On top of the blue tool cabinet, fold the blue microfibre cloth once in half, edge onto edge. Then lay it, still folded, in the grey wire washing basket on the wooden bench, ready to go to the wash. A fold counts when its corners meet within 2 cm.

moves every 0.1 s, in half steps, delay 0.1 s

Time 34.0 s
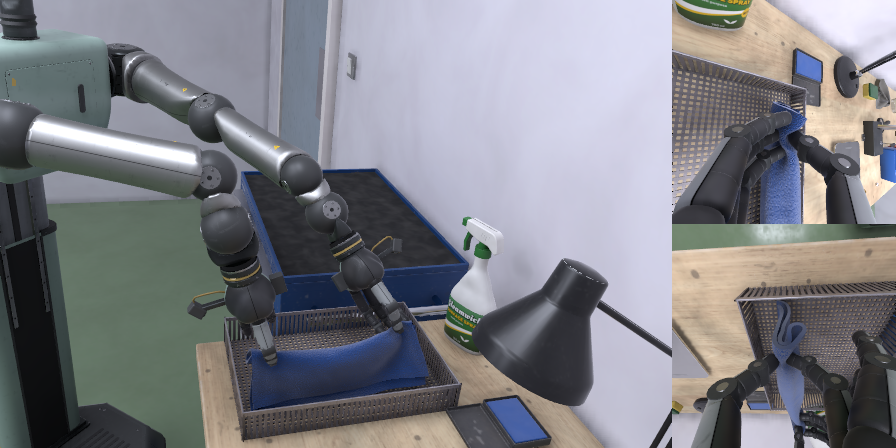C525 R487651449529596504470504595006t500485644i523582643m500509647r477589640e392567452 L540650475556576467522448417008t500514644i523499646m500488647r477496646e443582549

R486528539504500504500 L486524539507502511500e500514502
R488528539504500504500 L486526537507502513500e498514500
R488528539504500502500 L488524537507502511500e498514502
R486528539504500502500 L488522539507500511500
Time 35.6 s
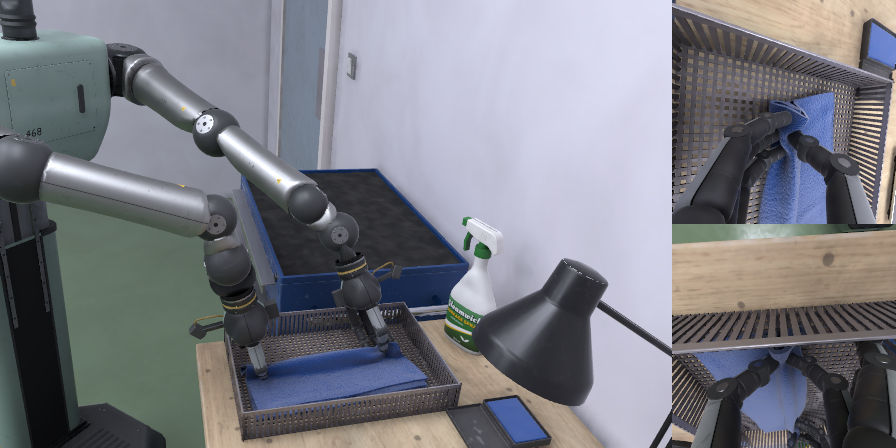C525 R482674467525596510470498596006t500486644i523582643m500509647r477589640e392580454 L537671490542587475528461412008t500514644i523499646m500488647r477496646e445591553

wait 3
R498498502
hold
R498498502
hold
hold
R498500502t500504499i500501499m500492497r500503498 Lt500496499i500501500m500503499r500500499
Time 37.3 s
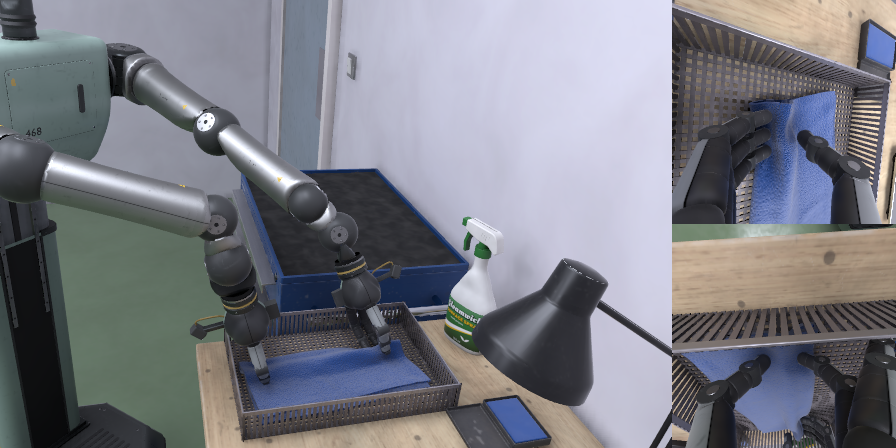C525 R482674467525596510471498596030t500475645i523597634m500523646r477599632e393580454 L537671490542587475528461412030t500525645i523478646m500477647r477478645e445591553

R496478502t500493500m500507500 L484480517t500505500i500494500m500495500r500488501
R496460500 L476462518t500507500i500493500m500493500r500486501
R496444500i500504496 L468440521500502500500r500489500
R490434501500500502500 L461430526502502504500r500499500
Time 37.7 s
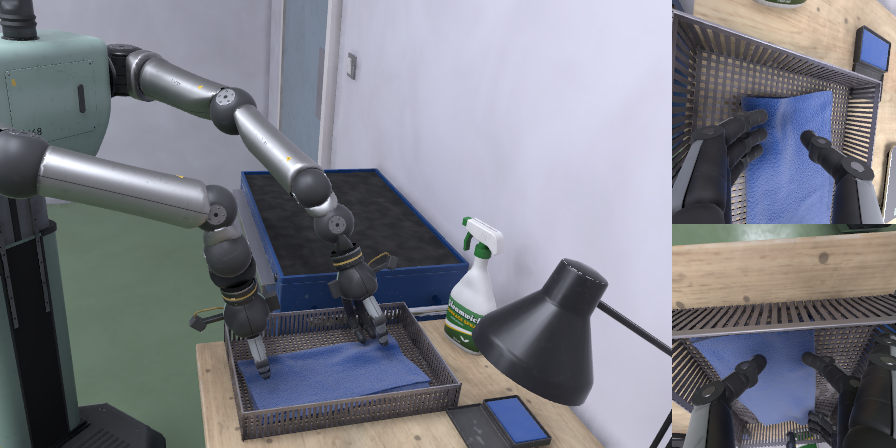C525 R482668467525596510471498596042t500470645i523599632m500529646r477602629e392578453 L535666492542587475528461412040t500529645i523472646m500472647r477466647e452581560

R486422499i500504496 L459424532503502506500r500504500
R481420492498500504500i500502498e496448498 L458422536505500511500r500506500
R473422487497500506500 L460424540509500515500
R469422487497500508500 L460426542510502517500
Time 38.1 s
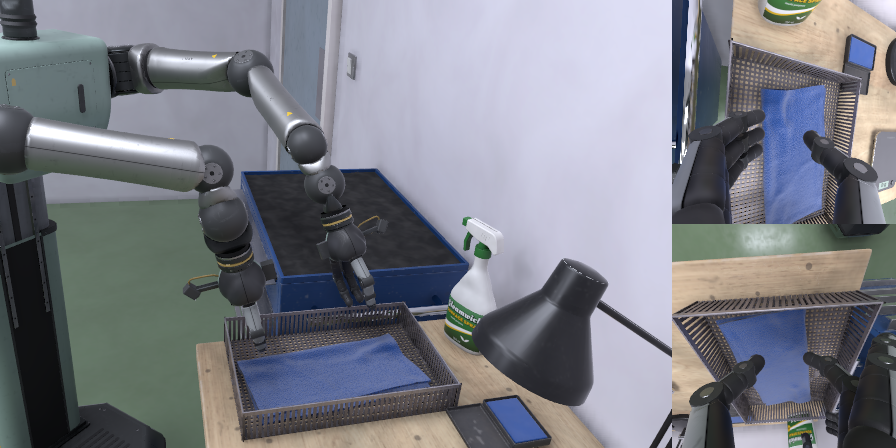C525 R479651466523597509470499596044t500468645i523598633m500530646r477603629e390568450 L527649499538590477530465411044t500532645i523470646m500470647r477469647e459563574

R465426485495500508500 L461428544510502517500
R463430484495500508500i500505496e492444503 L463430545510500517500
R467440487497500508500e491440509 L468440539511500515500
R473450487497500506500i500504496e495450512 L473450531509500513500
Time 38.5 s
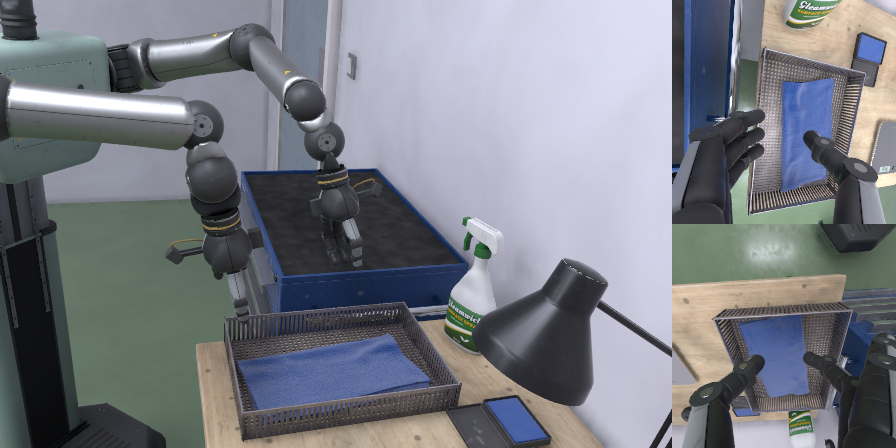C525 R472636463518598506471500596044t500468645i523599633m500530646r477603629e386556448 L519633508527595483532474409044t500532645i523470646m500470647r477470646e459551582

R479464490497500506500i500503497e499466512 L480462524507500511500
R486476495i500503497e503478512 L486476515
R492488499e505490511 L493490507
R496496500 L496498504502500502500
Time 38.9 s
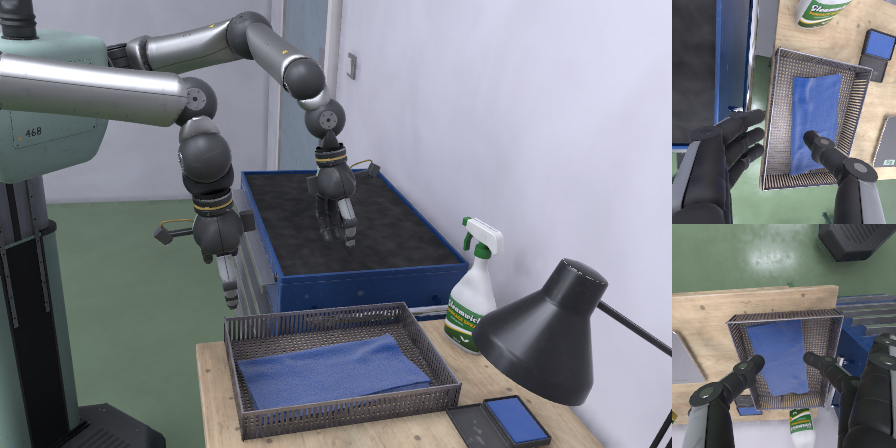C525 R468629461515599504471500596044t500468645i523600632m500530646r477603629e384547449 L516626513522597486534479408044t500532645i523470646m500470647r477470646e457545583

hold
hold
hold
hold
L500498504
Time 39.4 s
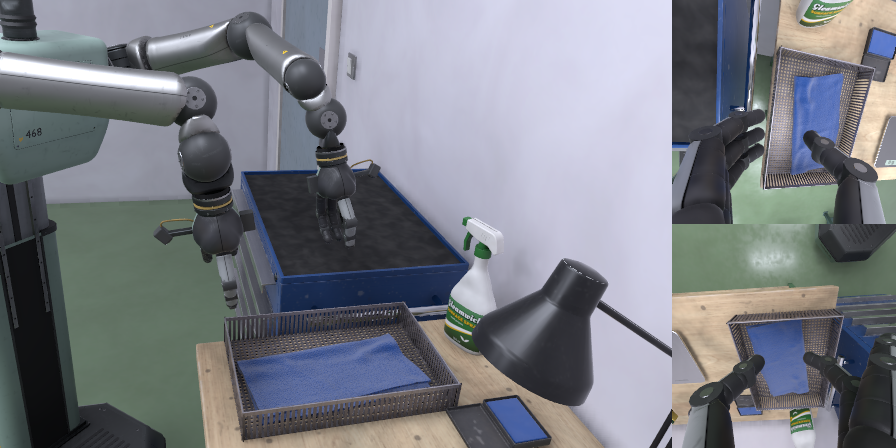C525 R468629460515599504471500596044t500468645i523600631m500530646r477603629e383547449 L516626513521597487534480408044t500532645i523470646m500470647r477470646e457545583

L501498506
L501500506
hold
hold
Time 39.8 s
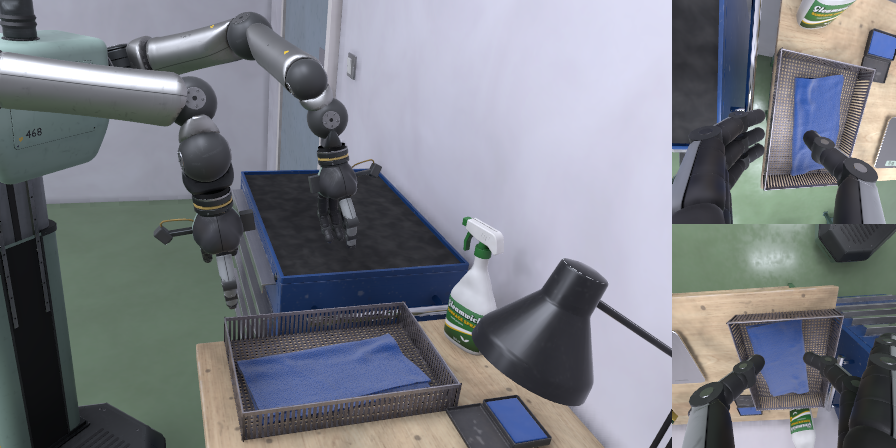C525 R468629460515599504471500596044t500468645i523600631m500530646r477603629e383547449 L516627514521597487534480408044t500532645i523470646m500470647r477470646e457545583

hold
hold
hold
hold
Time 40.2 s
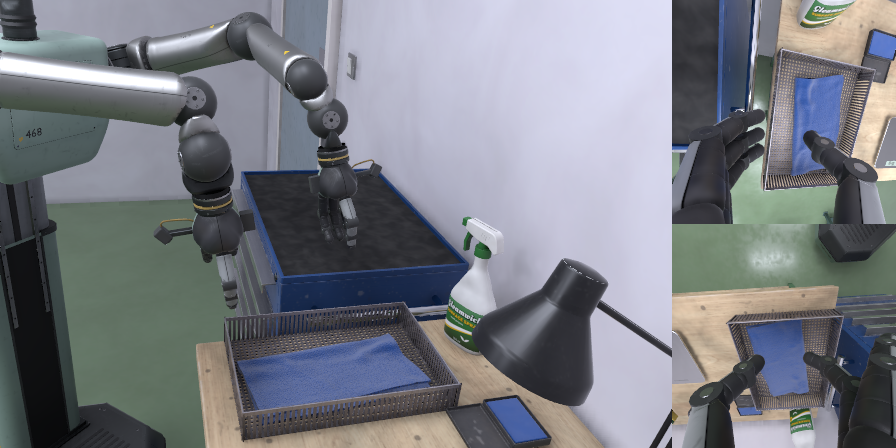C525 R468629460515599504471500596044t500468645i523600631m500530646r477603629e383547449 L516627514521597487534480408044t500532645i523470646m500470647r477470646e457545583

hold
hold
hold
hold
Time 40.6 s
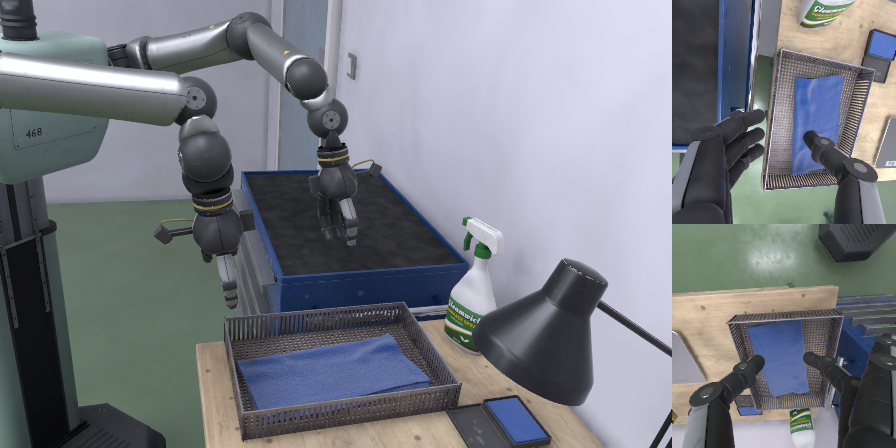C525 R468629460515599504471500596044t500468645i523600631m500530646r477603629e383547449 L516627514521597487534480408044t500532645i523470646m500470647r477470646e457545583

done
